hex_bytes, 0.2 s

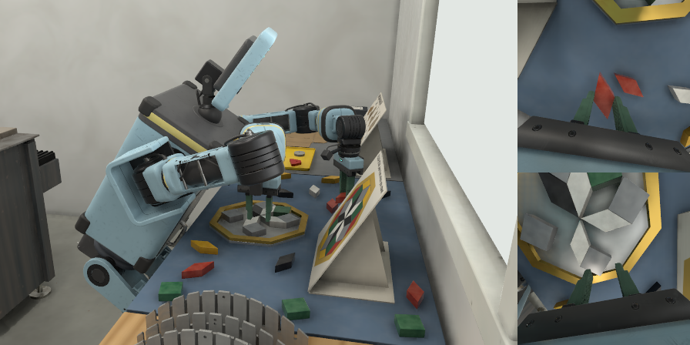R 6 545 1223, 0 100 1, 97 0 -25, 41. L 276 536 1388, 1 100 0, -28 0 96, 34. Base. Camera 1464, 0 32 95, 100 -1 0

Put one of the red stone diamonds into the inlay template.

6778CF7C67F67F185C9F992587C7FF8058059DEC53800800800
